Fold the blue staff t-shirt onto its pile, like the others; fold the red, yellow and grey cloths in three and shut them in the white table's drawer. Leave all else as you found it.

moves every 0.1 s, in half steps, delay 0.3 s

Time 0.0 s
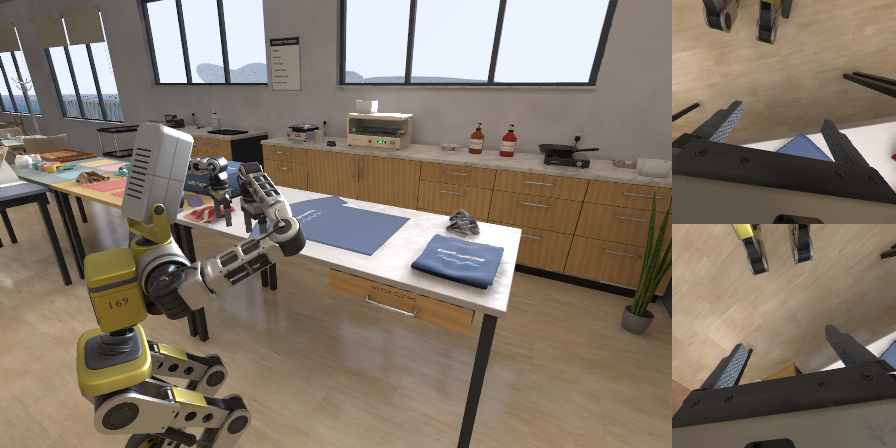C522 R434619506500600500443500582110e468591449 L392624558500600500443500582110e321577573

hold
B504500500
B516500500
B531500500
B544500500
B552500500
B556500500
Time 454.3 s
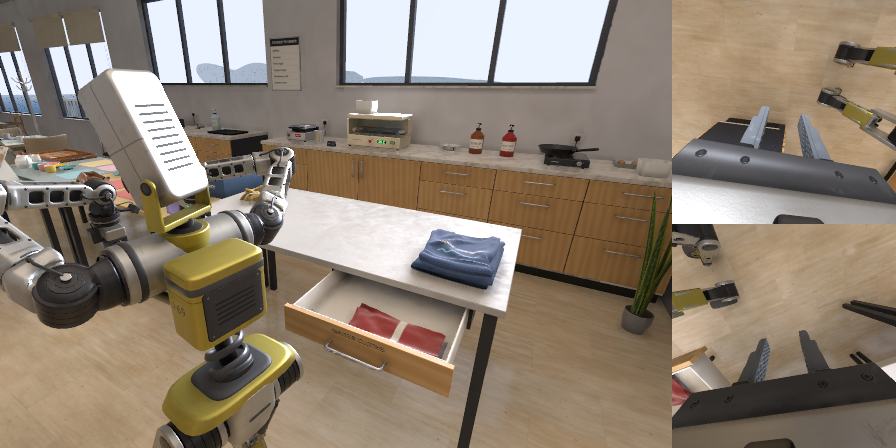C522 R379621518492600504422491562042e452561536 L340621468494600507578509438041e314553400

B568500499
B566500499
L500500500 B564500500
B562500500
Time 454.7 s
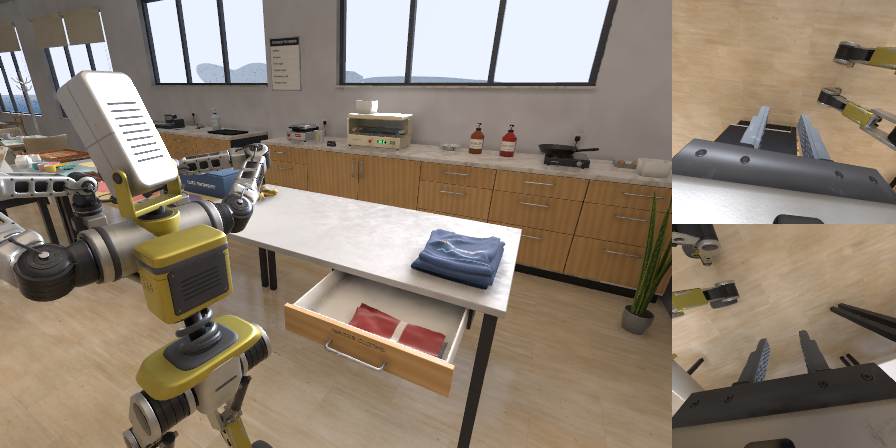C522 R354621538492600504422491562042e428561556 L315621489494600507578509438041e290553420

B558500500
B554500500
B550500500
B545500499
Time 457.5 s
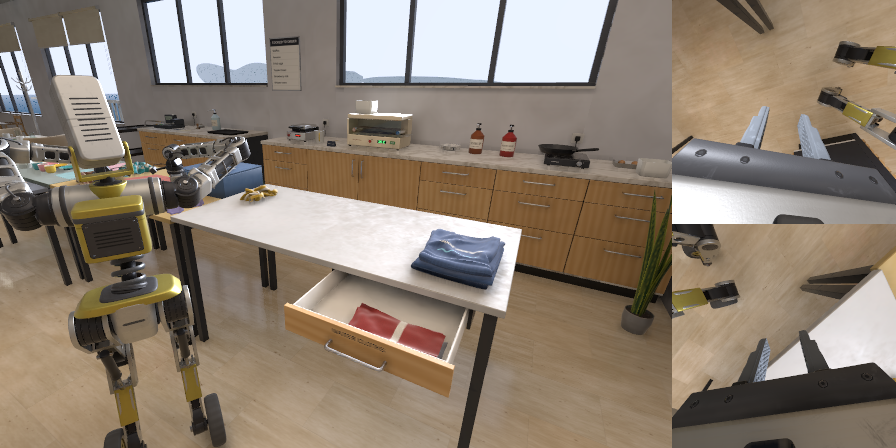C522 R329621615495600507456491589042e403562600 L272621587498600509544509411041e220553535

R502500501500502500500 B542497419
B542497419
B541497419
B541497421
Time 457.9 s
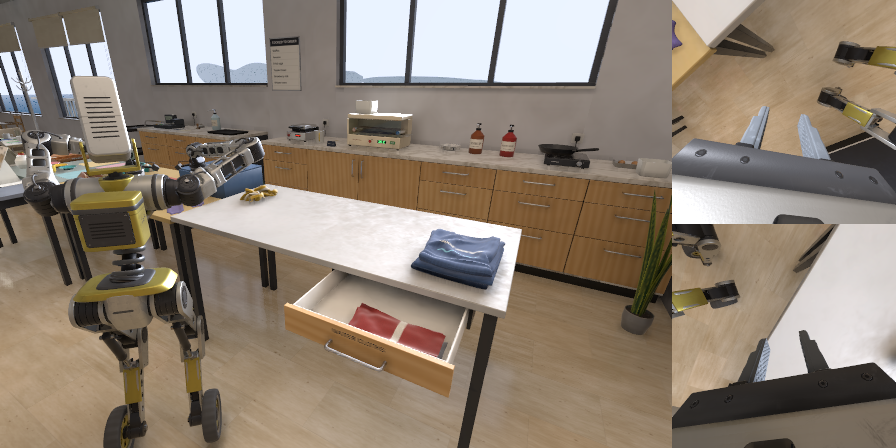C522 R350621628497600508479491597042e418562595 L288621615500600509521509403041e225553577

L500500500 B540497424
B538497427
B536497430
B534498434
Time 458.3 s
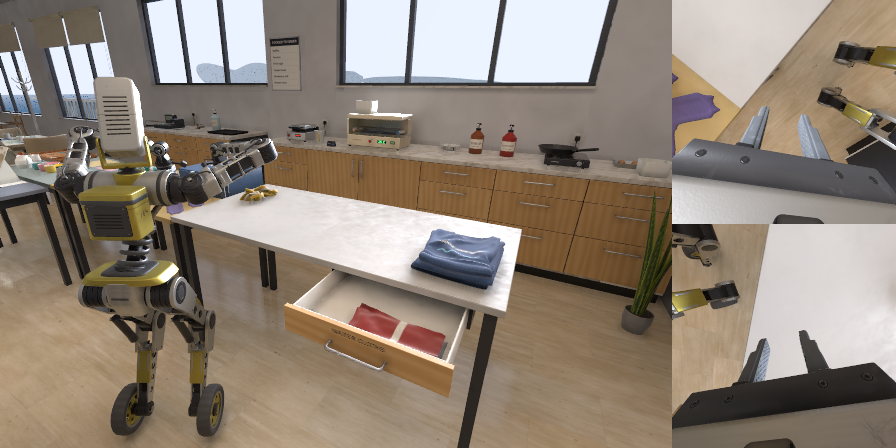C522 R374621635499600509505491600042e432562587 L311621638502600509496509400041e240553617

B532498438
R497500501 B529499443
B526499449
B523499456
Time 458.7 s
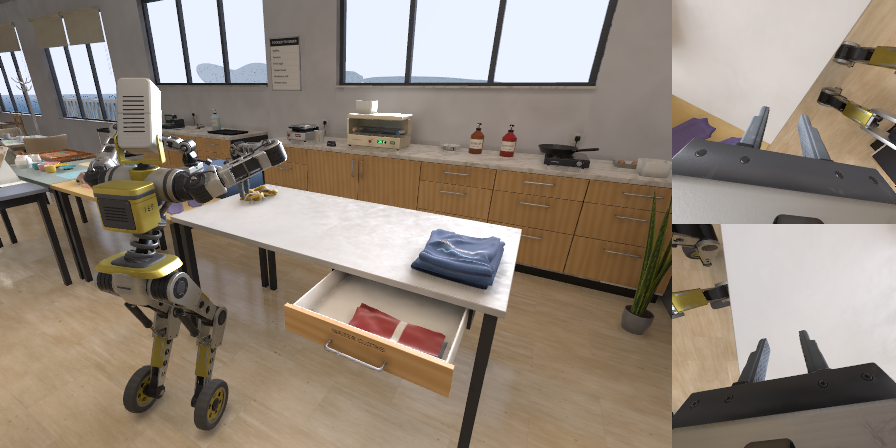C522 R396622637501600509526491596042e442562577 L335621653504600508474509404041e262553648

B520499462
L498500499 B516500468
R500498500500498500500 B512500475
R498498499 B509500483
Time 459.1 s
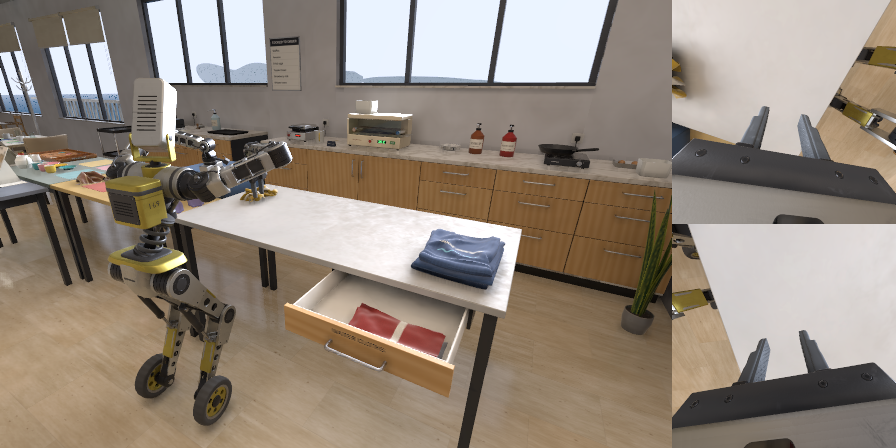C522 R412622635502600508541491591042e447561568 L354621661505600507459509409041e281553668

B506500490
L499500502
hold
hold
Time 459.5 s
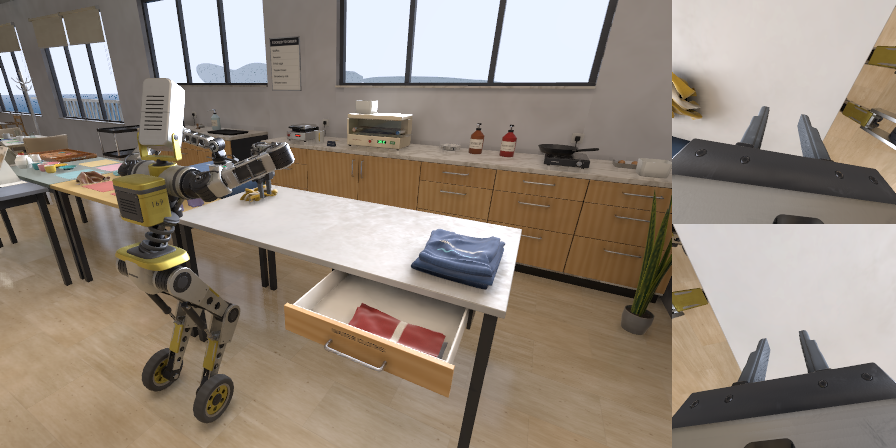C522 R420621633503600508548491587042e450561563 L364621663506600507452509413041e292553676

R499500502
L500500500
hold
hold
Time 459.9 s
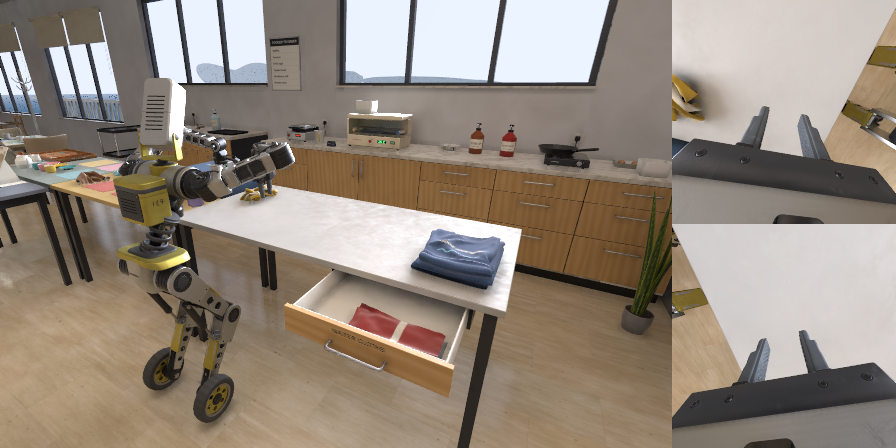C522 R420621632503600508548491587042e450561563 L365621663506600507451509413041e293553677

B502500500
B512500499
B528500498
B540500497
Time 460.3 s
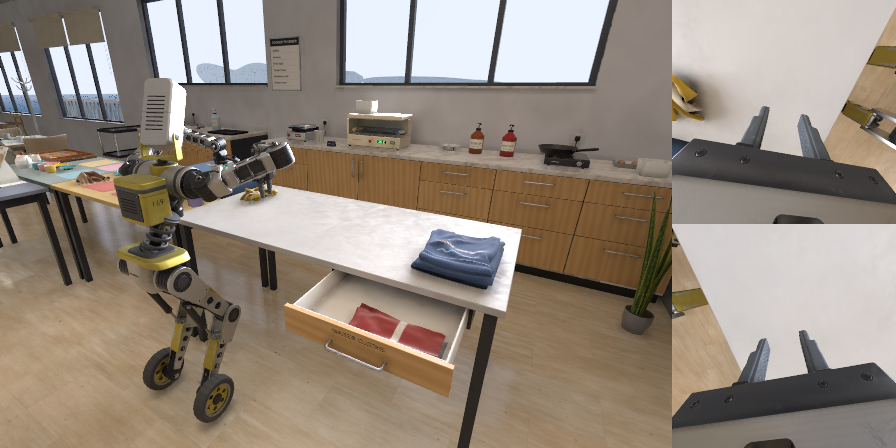C522 R420621633503600508548491587042e450561563 L365621663506600507451509413041e293553677

B542500497
B534500497
B519500498
hold
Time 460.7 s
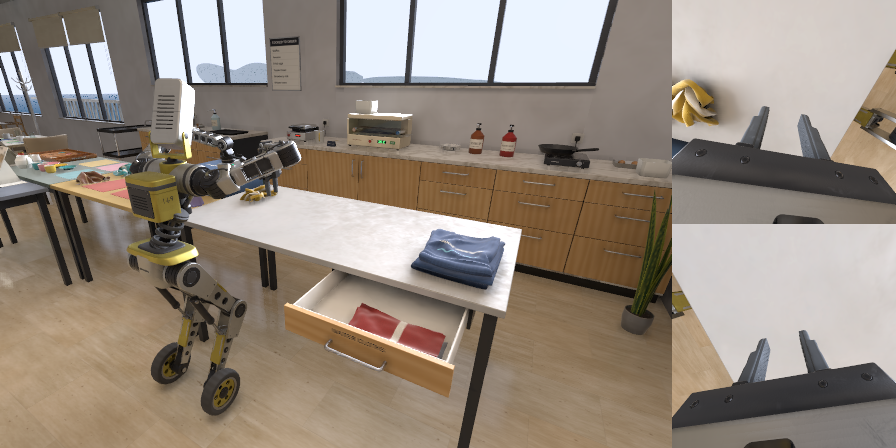C522 R427622644503600508549491587042e455561572 L372622675506600507451509413041e298553686

hold
hold
hold
hold
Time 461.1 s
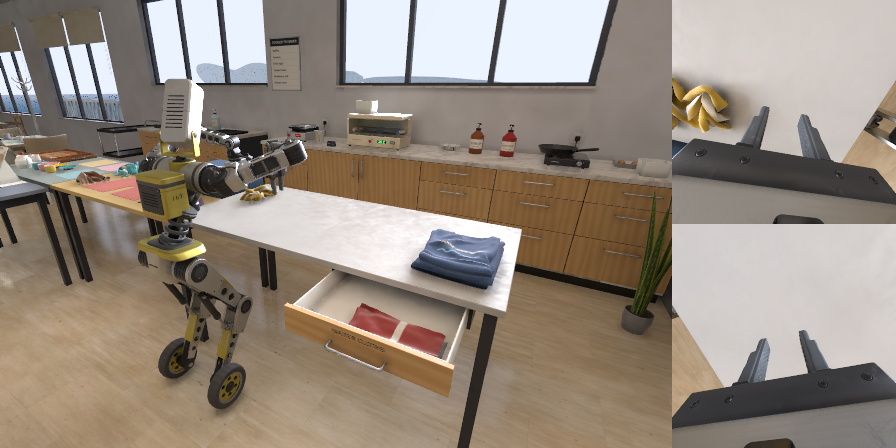C522 R431621649503600508549492587042e460561580 L376621681506600507450509414041e304553695

hold
L496502518
L490504539503500499500
L486506559
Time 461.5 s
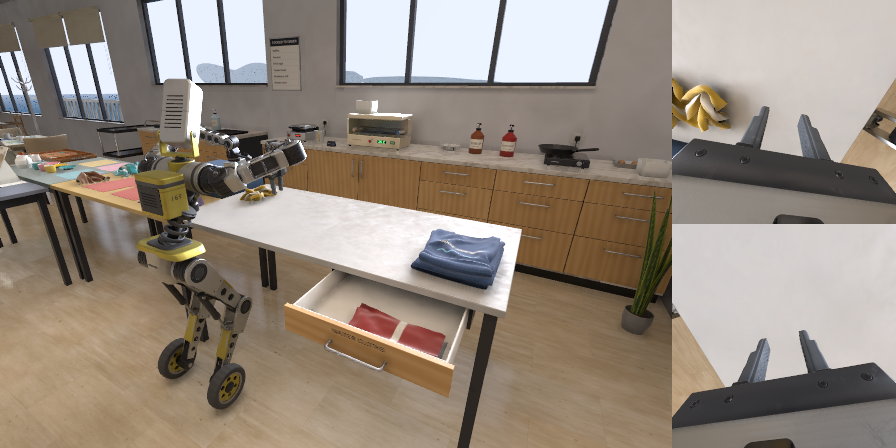C522 R431621649503600508549491587042e460561579 L376621680506600507450509414041e304553695

L486506571503500499500
L484506575504500499500
L484506577504500499500
L484508577504500499500
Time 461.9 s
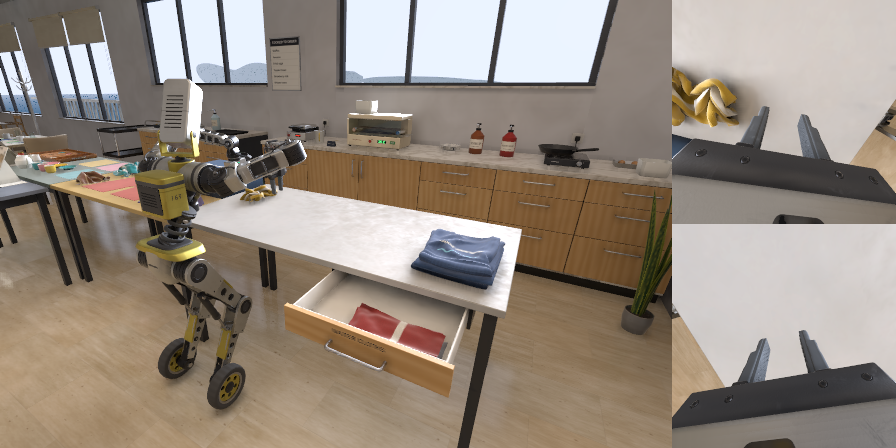C522 R431621649503600508549491587042e460561579 L374622690507599508450510414041e300555696

L484508577505500498500
L484506575505500498500
L484506575504500499500e490510503
L484506569504500499500e495508502
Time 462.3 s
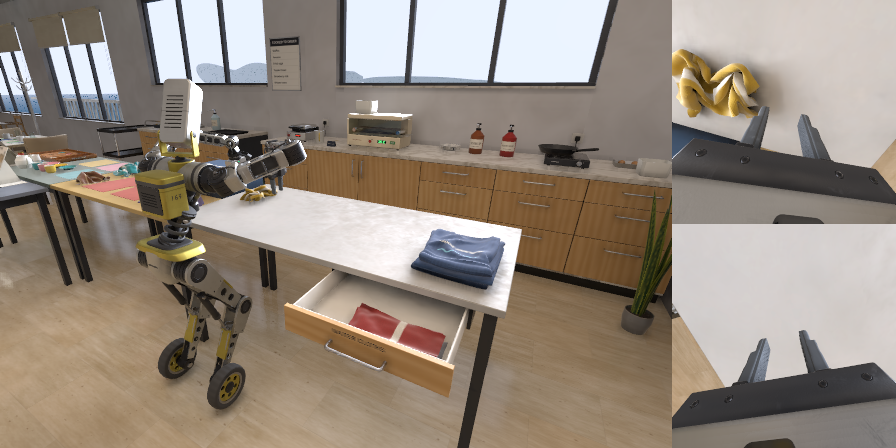C522 R431621649503600508549491587042e460561579 L370624707507599511450513414041e295559698

L487504561e494510504
L489504549503500499500
L492504533
L497502516
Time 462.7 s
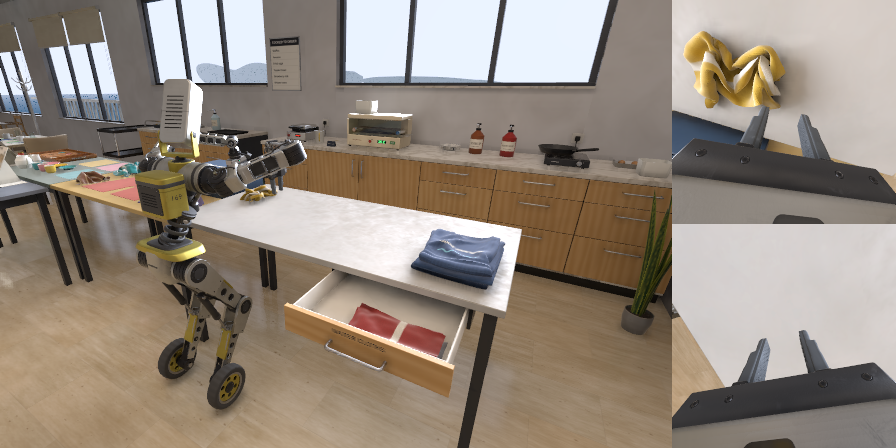C522 R431621649503600508549491587042e460562579 L367625723508599514450516415041e292562699

hold
hold
L500500500
hold
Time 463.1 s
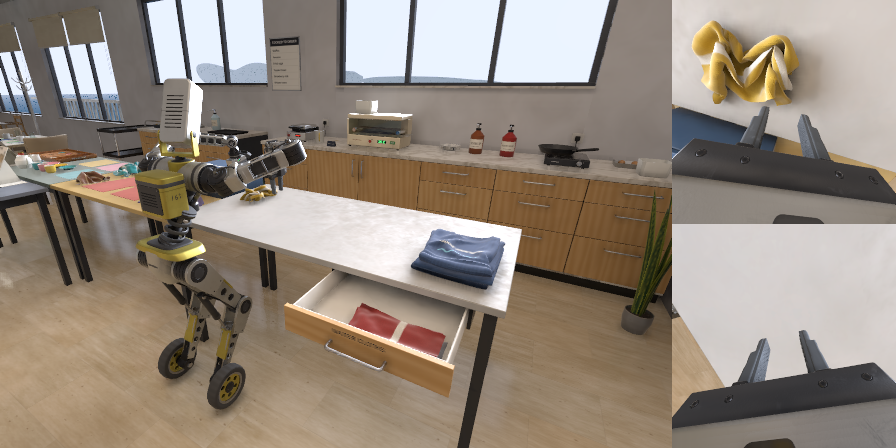C522 R431621649503600508549491587042e460561580 L365626729509599515450517415041e292564700

L499500504502504501500
L495500507499512502500
L490502509499520504503
L487504512499528504500
L486508516498534506493
L488512517498534506500
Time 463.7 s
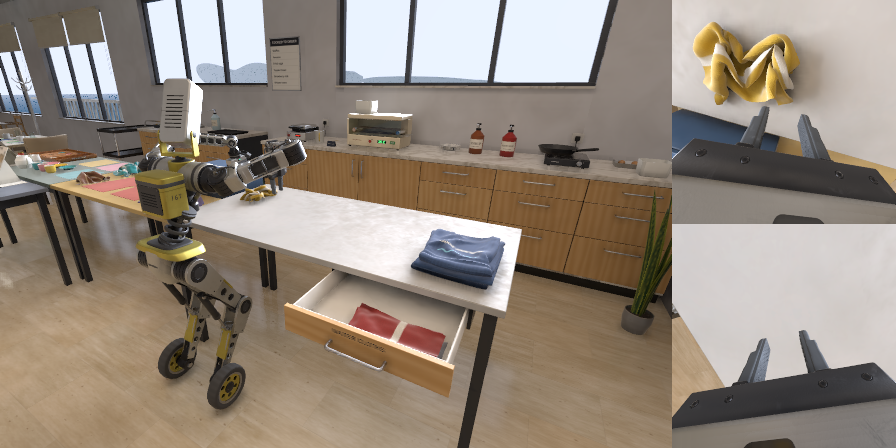C522 R431621649503600508549491587042e460561580 L365626730509599514447517417041e292564700

L489514513498532506500
L490514511498532506500
L492516512498534506497
L493520513498534506507
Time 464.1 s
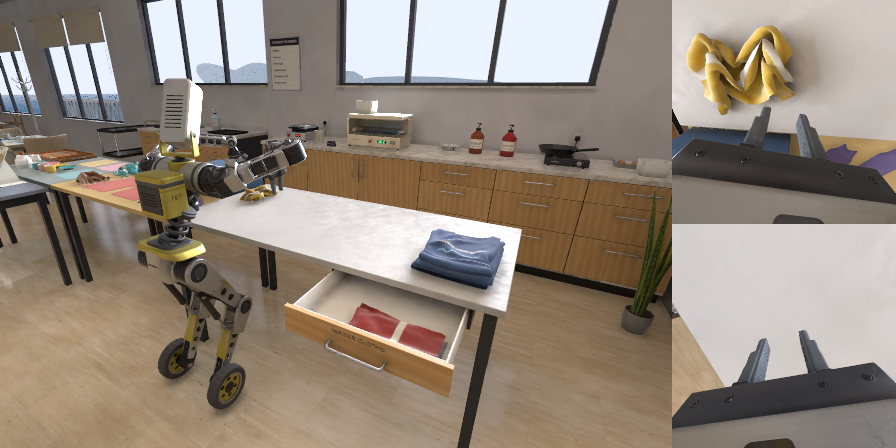C522 R431621649503600508549491587042e460561580 L362628734508599511428513432037e291567701

L494524511498534506500
L497524509498534506500
L497526508498532506496
L500526506498532506500
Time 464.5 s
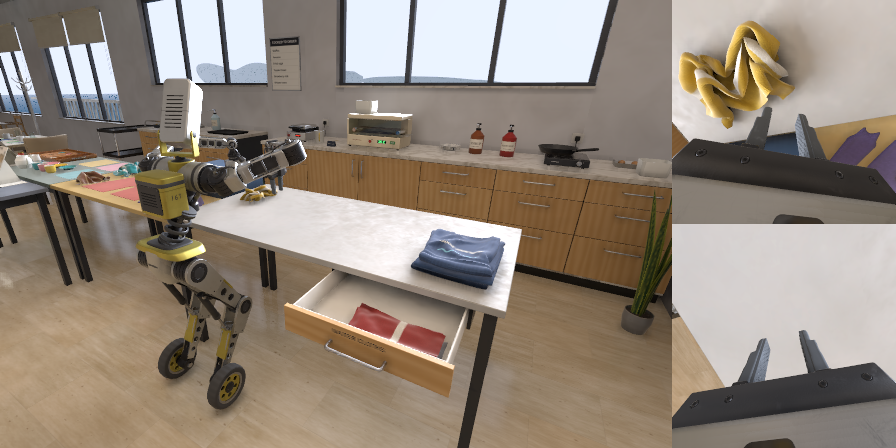C522 R431621649503600508549491587042e460561580 L360631736506600508412509453034e292570702

L502532505498532506500
L502540505499530504500
L503548503497528503500e516520503
L503554503495524502500e520522503
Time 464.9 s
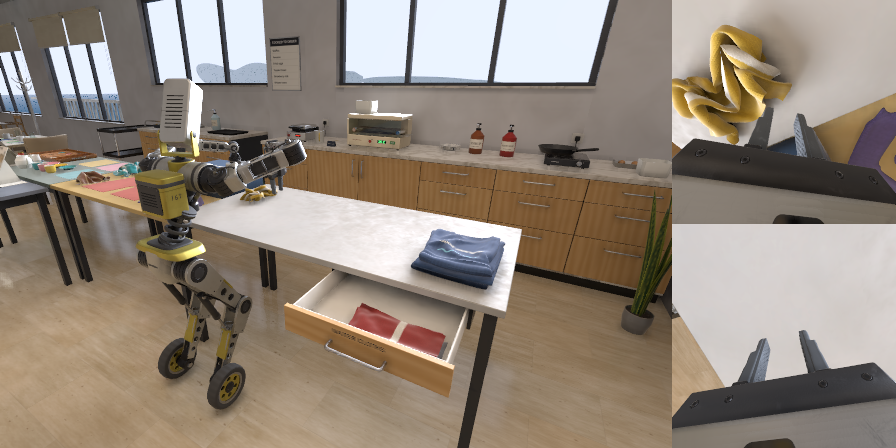C522 R431621649503600508549491587042e460561580 L360637738503600504403504477030e294574703

L504550501497520503497
L502540501497514503500
L504524501500508500500
L502510501500504500500
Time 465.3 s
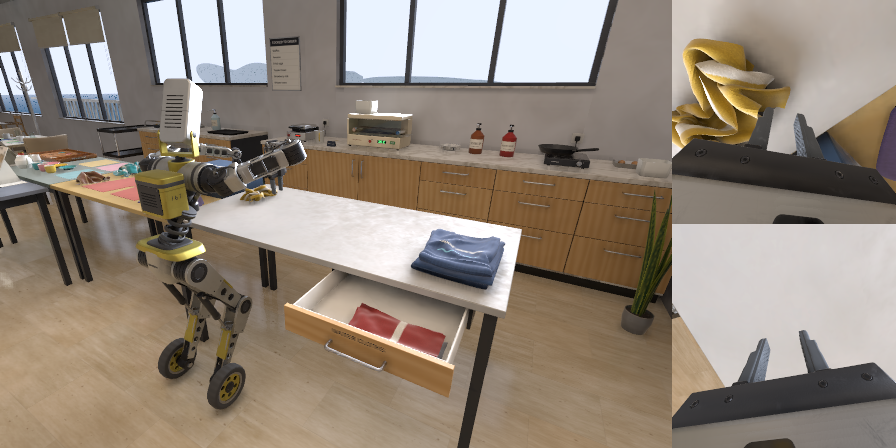C522 R431621649503600508549491587042e460561580 L360647739501600501400501498030e298579704

hold
hold
hold
L500500500
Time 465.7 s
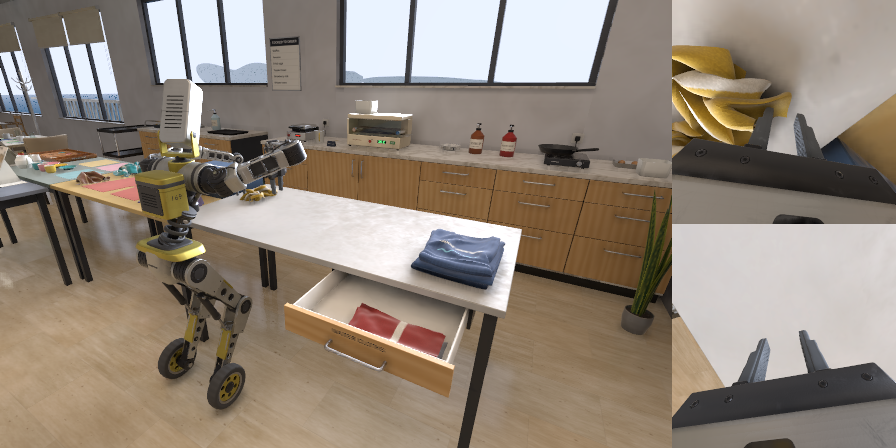C522 R431621649503600508549491587042e460562579 L361653739500600500400500506027e300582704

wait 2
L500506500
L500512500500500500503
L500516500500500500503
L499518502500500500494
L499520502
L502518501
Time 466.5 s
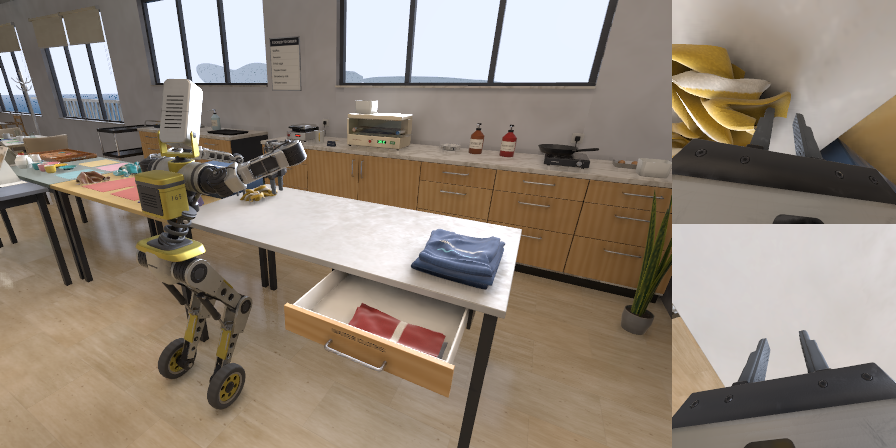C522 R431621649503600508549491587042e460562579 L361655739500600500400500506030e300583704

L502514501
L500510500
hold
hold
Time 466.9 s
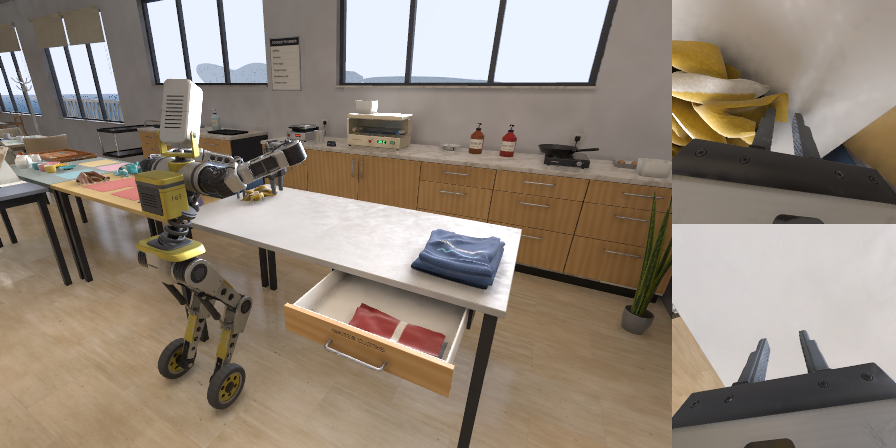C522 R431621649503600508549491587042e460562579 L361659739500600500400500506024e301585704

L498506499500500500495
hold
hold
hold
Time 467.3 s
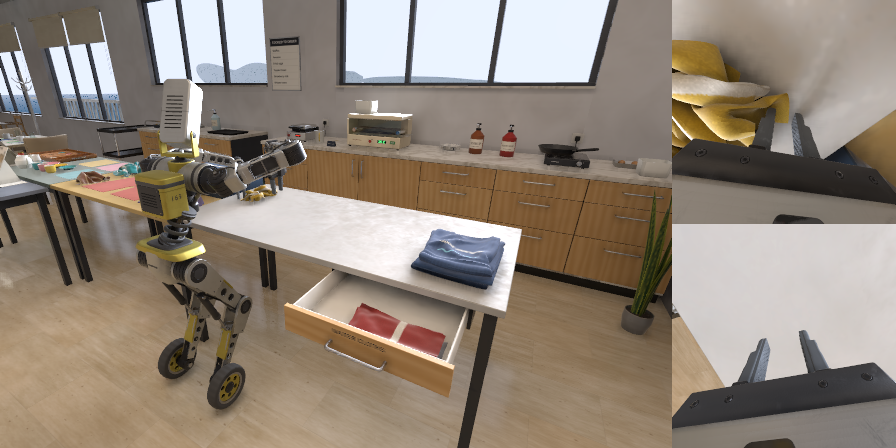C522 R431621649503600508549491587042e460562579 L361659739501600500400501506024e301585704

L498506499499500502494
hold
hold
L498506499499500502496
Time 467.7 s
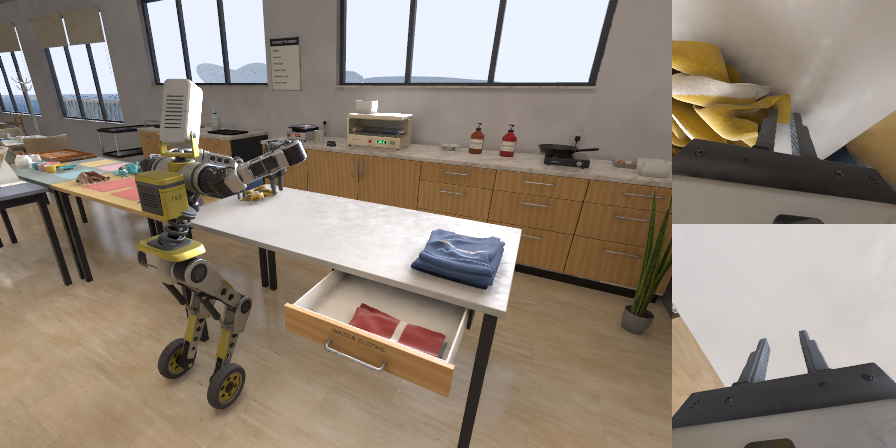C522 R431621649503600508549491587042e460562579 L361659739501600500400501506013e301585704

hold
hold
L498508499499500502497
hold
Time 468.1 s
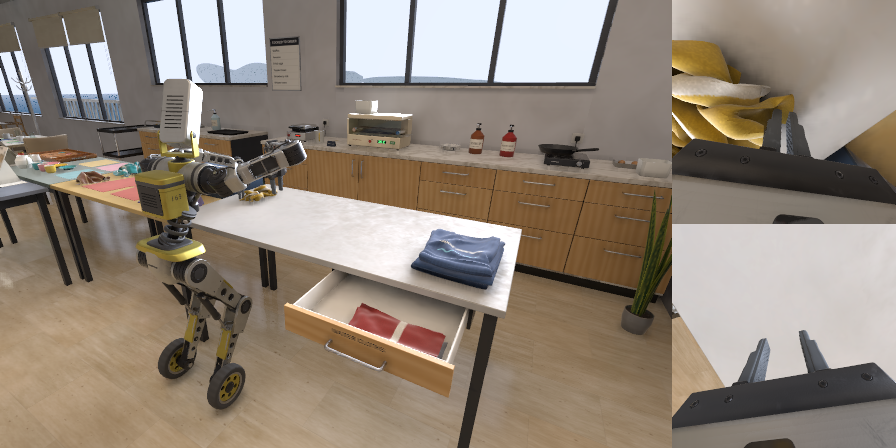C522 R431621649503600508549491587042e460562579 L361659739501600500400501506009e301585704

L498508499500500500506
hold
hold
hold
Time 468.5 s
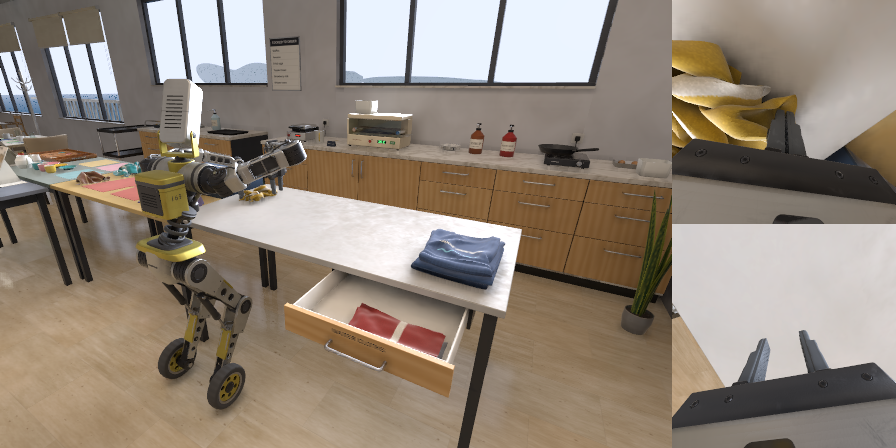C522 R431621649503600508549491587042e460562579 L361659739501600500400501506001e301585704

hold
L498508499499500502495
hold
hold
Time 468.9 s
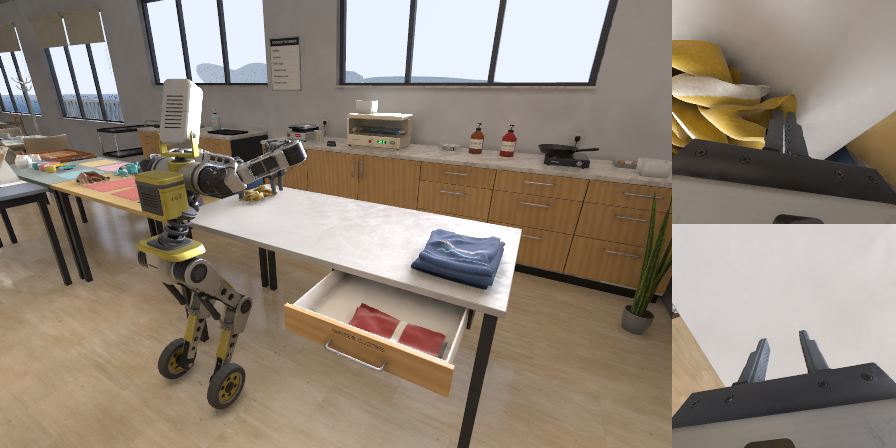C522 R431621649503600508549491587042e460562579 L361659739501600500400501506005e301585704

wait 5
L498502499
L498498499
L498492499
L500486500502500501514
L500484500501500496511
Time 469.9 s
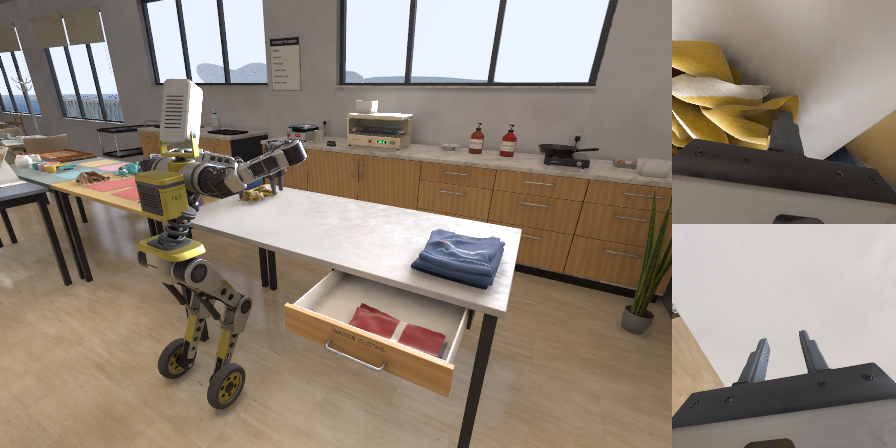C522 R431621649503600508549491587042e460562579 L361659739500600500400501506000e301585704

L496488501500500494520
L491492501499500491500
L491494501499500491513
L491496501499500491500
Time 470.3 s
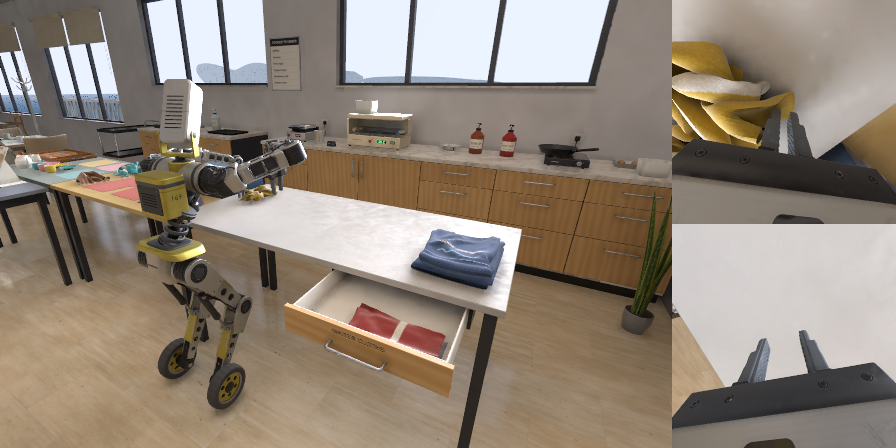C522 R431621649503600508549491587042e460562579 L361656739502600500400502506011e300584704

L492498499
hold
hold
hold
